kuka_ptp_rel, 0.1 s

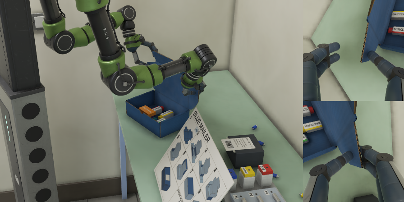R joints 6 7 90 27 -109 -1, 560 -157 188, 50 39 -77, 87 -23 44, 0, tips 0 -9 144, 12 5 146, -12 7 146. L joints 7 2 101 27 -109 1, 545 169 215, 58 -35 -74, -82 -27 -51, 51, tips 0 35 146, 12 -33 147, -12 -33 146. Torso joints 808. Base. Camera -459 -1439 1043, 47 74 -48, 85 -53 0

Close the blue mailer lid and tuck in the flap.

R: PTP_REL {A1 0.12, A2 0.04, A3 -0.14, A4 -0.38, A5 0.06, A6 -1.62}
L: PTP_REL {A1 -0.68, A2 -0.10, A3 -0.87, A4 -0.13, A5 0.98, A6 0.78}
L: GRIP(43.4)
